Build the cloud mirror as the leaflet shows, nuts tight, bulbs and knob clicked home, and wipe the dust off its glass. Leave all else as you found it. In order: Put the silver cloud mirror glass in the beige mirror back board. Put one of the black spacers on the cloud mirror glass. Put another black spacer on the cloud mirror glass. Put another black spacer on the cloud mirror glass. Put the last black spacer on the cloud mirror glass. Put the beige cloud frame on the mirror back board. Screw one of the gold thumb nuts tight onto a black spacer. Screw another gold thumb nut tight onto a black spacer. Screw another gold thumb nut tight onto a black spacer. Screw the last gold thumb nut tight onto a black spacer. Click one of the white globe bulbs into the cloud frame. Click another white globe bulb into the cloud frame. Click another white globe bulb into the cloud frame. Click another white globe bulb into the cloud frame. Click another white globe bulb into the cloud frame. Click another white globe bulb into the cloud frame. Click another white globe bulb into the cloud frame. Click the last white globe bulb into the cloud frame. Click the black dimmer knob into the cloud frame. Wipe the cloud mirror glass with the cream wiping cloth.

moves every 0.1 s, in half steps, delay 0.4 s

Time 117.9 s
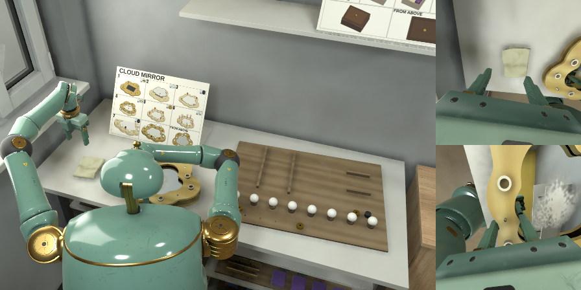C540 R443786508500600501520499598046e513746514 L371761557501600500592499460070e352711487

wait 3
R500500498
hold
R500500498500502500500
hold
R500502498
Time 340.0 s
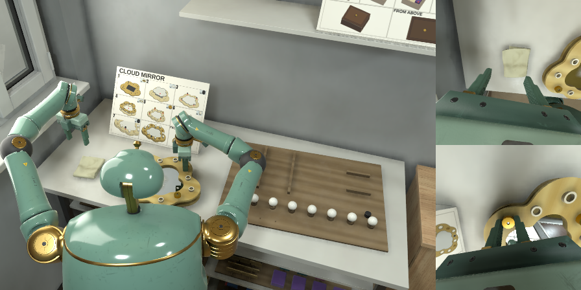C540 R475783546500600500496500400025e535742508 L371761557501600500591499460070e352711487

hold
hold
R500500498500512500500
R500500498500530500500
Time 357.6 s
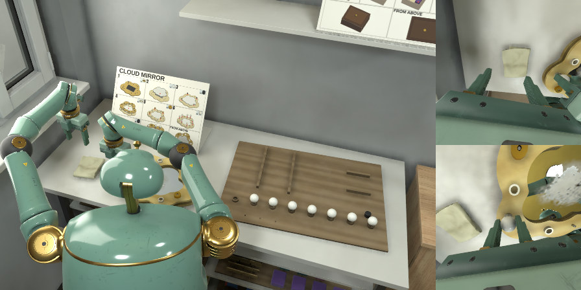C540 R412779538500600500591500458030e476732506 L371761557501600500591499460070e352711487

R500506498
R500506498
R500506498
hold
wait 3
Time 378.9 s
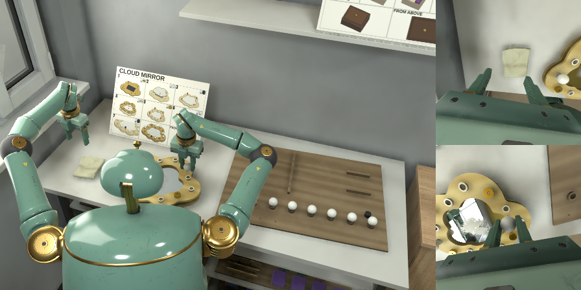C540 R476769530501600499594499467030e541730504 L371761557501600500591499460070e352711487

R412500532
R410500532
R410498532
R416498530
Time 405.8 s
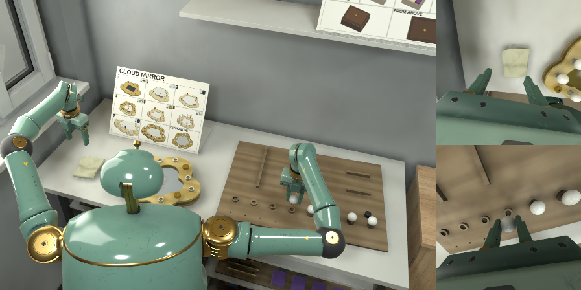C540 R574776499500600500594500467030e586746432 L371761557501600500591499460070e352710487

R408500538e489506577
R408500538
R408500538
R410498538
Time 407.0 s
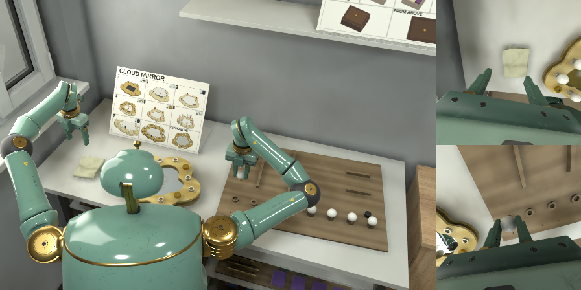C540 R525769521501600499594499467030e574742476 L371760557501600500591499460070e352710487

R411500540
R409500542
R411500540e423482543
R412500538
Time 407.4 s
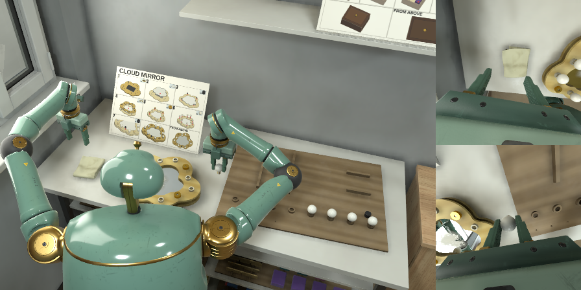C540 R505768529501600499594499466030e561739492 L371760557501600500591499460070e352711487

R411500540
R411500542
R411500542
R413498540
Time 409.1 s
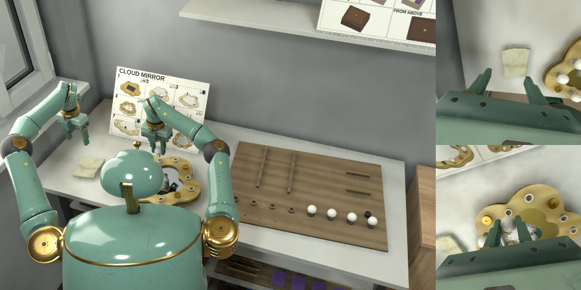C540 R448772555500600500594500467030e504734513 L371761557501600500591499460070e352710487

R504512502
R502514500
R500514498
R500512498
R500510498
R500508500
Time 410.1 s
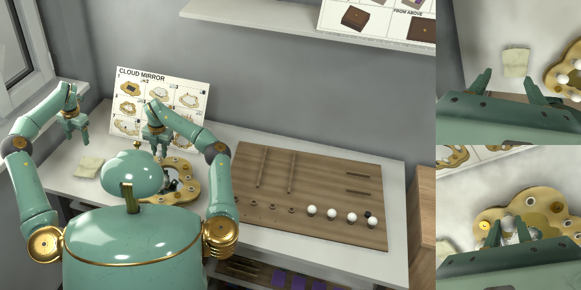C540 R449777556500600500594500467030e506737513 L371761557501600500591499460070e352710487

hold
hold
R502502500
R502506500
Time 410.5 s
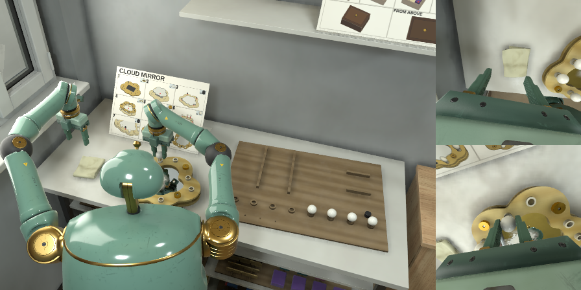C540 R449778556500600500594500467030e506738513 L371761557501600500592499460070e352711487

R502508500
R502506500
R502506500
R502508500
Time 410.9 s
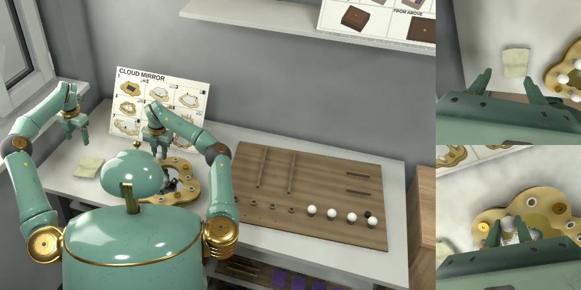C540 R449779556500600500594500467030e506738513 L371761557501600500592499460070e352710487

hold
hold
hold
R502504500
R502502500
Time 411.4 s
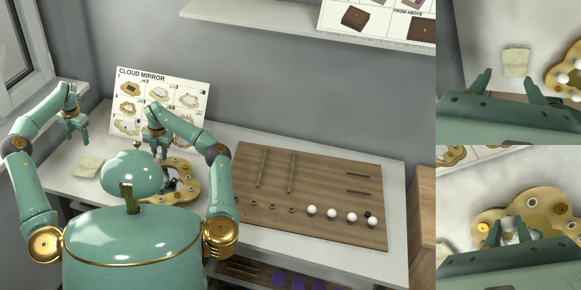C540 R449780556500600500594500467030e506739513 L371761557501600500591499460070e352710487

R502498500
R502496500
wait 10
R502494500
hold
hold
hold
hold
R502494500502500500515
R502496500502500500512
R502496498500500500500
R500498498
R500492498
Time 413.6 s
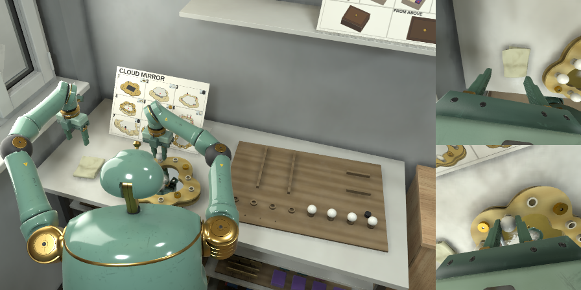C540 R449780556500600499594500467030e506739513 L371761557501600500591499460070e352710487

R500482498
R500472498
R500466500
R504458498
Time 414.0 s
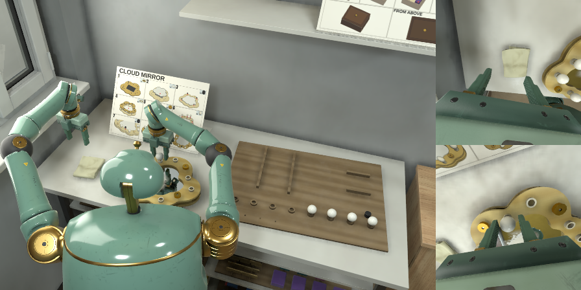C540 R449779556500600500594500467042e506738513 L371761557501600500591499460070e352710487

R513458491500502500500
R545472479
R578490467e592510498
R596502461
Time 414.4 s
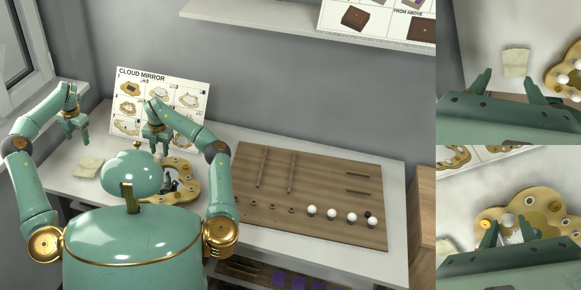C540 R449774556500600500594500467042e505735513 L371761557501600500591499460070e352710487

R597504459
R595504455498502500500
R595504453498502500504
R597504455
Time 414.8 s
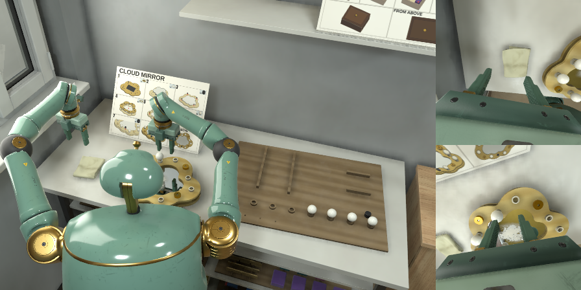C540 R458768552500600500594500466042e516733512 L371761557501600500591499460070e352711487

R597502457498500498497
R595502457
R595504457498502498500
R597504455
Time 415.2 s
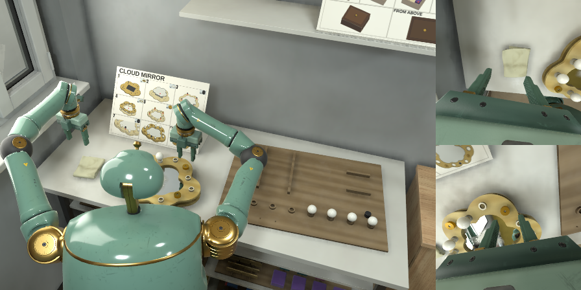C540 R479769543500600501594501465047e538736507 L371761557501600500592499460070e352711487

R595502455
R595502457
R595500459500502500505
R595500457
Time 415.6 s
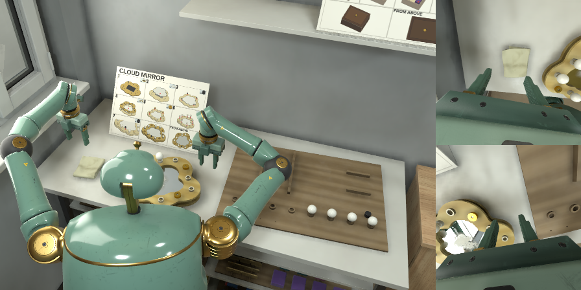C540 R500770534500600500593500464044e557737495 L371761557501600500591499460070e352711487

R595502457
R595502457498500498497
R595502457
R595504457
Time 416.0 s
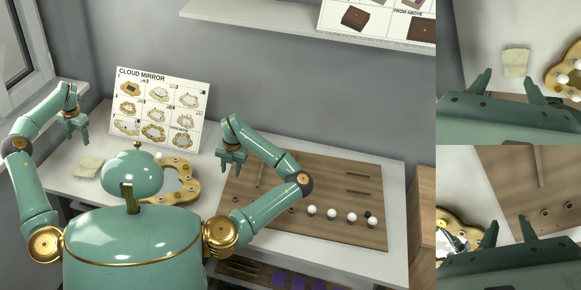C540 R521771525500600500593500464048e572739479 L371761557501600500591499460070e352711487

R595504457500502498500
R597504459
R597502459
R597502457500500500504
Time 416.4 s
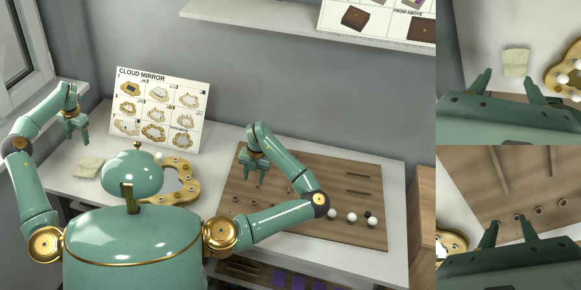C540 R541771516500600500593500463046e581742461 L371761557501600500592499460070e352711487

R595502457e504504436 Le500500500
R597504457498502498497
R595506457e498484442
R580514464
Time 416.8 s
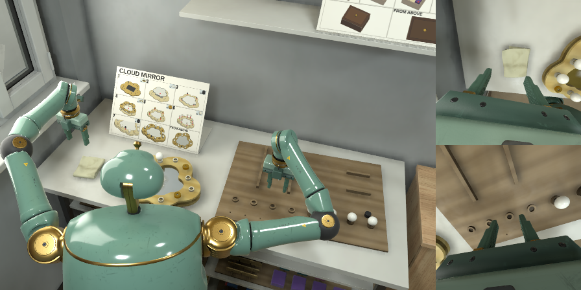C540 R562772507500600500593500462046e585747445 L371761557501600500592499460070e352711487

R560524474e495486460
R533534486
R512538495
R502532500
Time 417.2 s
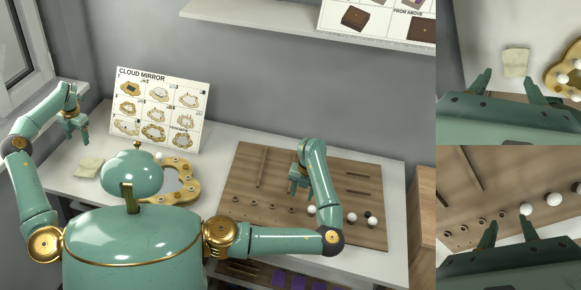C540 R585773497500600499592500462047e585746429 L371761557501600500591499460070e352710487

R500526498
R500522498
R500516500
R500510500
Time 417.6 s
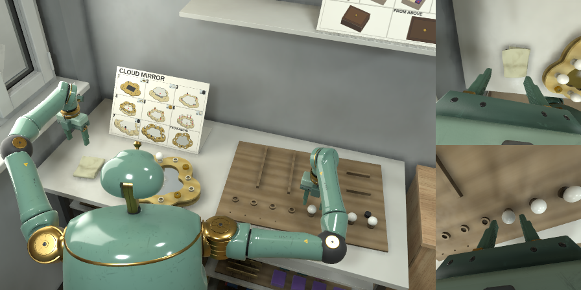C540 R591781494500600499592500462047e585746425 L371761557501600500592499460070e352711487

R500506500502500500500
hold
R500500498
hold
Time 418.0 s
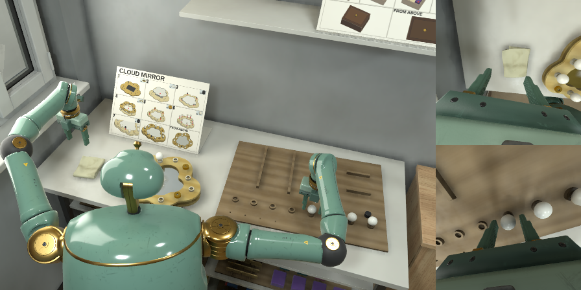C540 R591786494500600499592499462047e585746424 L371761557501600500591499460070e352711487

hold
R500498498500500500492
hold
hold
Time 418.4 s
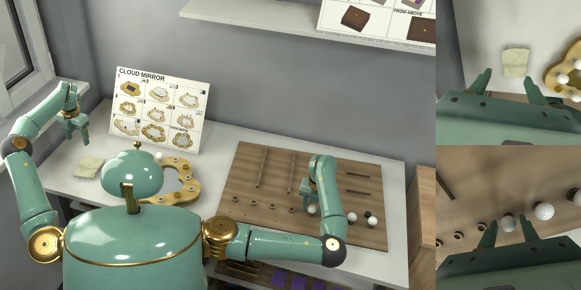C540 R591786494500600500592500462047e585747424 L371761557501600500591499460070e352711487

R500500500500500500495
hold
hold
R500498498500500500490
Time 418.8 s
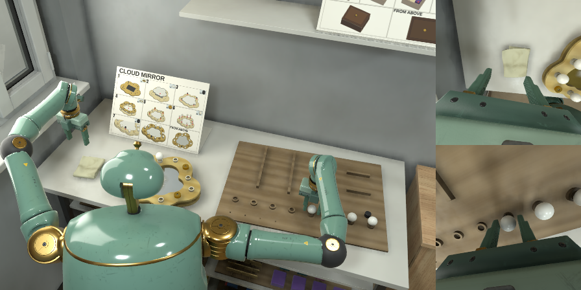C540 R591786494500600500592500462039e585747423 L371761557501600500591499460070e352711487

hold
hold
hold
hold
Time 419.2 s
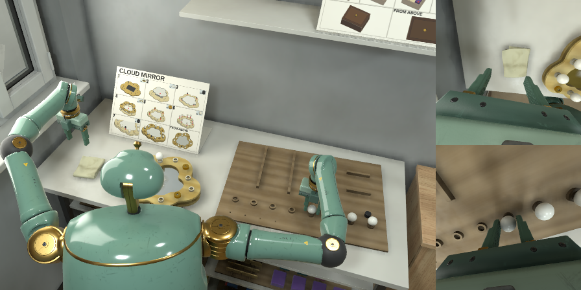C540 R591786494500600500592500462030e585747424 L371761557501600500591499460070e352711487

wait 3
R500494500
R500490500
R500486498
R498480498
R498470498
R500462498
R500454500
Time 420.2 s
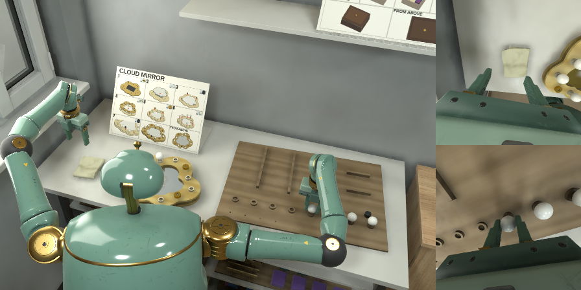C540 R591785494500600500592500462030e585746424 L371761557501600500591499460070e352711487

R496448502
R477452512
R451464521
R428480533
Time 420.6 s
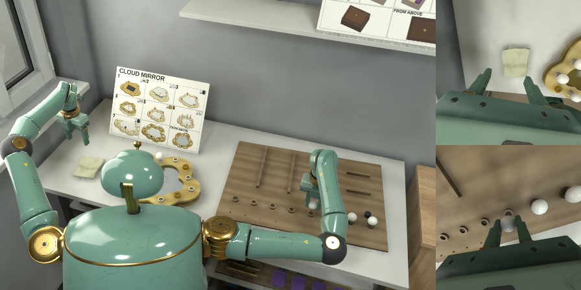C540 R591779494500600500592500462030e585745425 L371761557501600500591499460070e352711487

R415494542
R411500544
R409498544
R409498544
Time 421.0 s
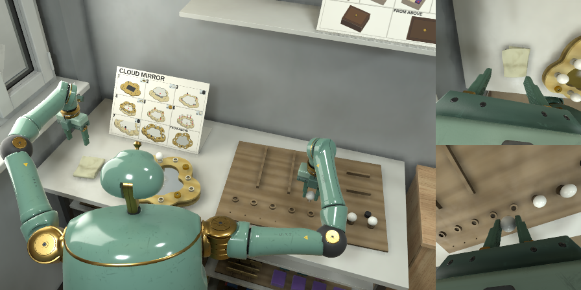C540 R585769497501600500592500462030e585742430 L371761557501600500592499460070e352711487

R409498544e488512581
R409498544e481502579
R409498544
R409498544e471490578
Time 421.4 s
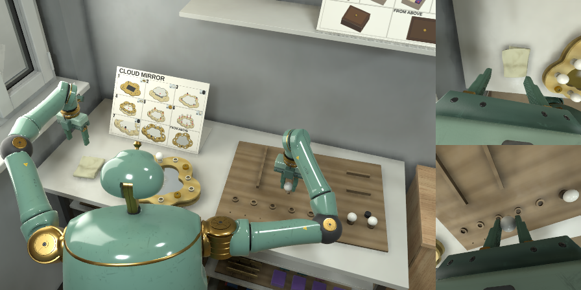C540 R566769507501600500592499462030e585744444 L371761557501600500591499460070e352711487

R409500542e467482574
R409496542e463480571
R409494542e457476569
R411496542e452474565
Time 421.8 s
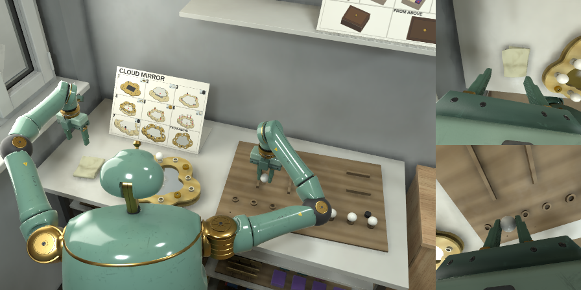C540 R546769517501600500592499462030e581746462 L371760557501600500591499460070e352710487

R411500544e448476564
R409500544
R409500544
R409500542
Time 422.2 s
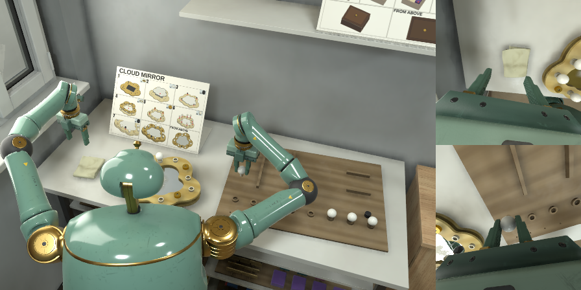C540 R526768526501600499592499462030e572741479 L371760557501600500591499460070e352710487

R409500544
R411500544
R411500542
R411500542
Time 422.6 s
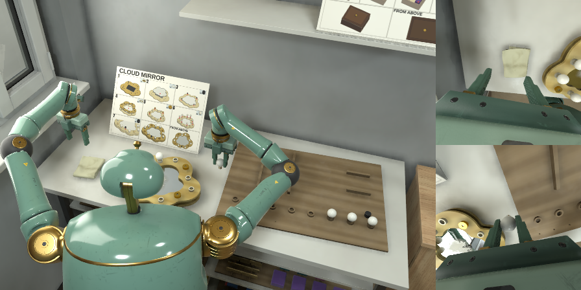C540 R506768536501600499592499462030e559737494 L371761557501600500591499460070e352711487

R411500544
R415500544
R427500539
R450508528
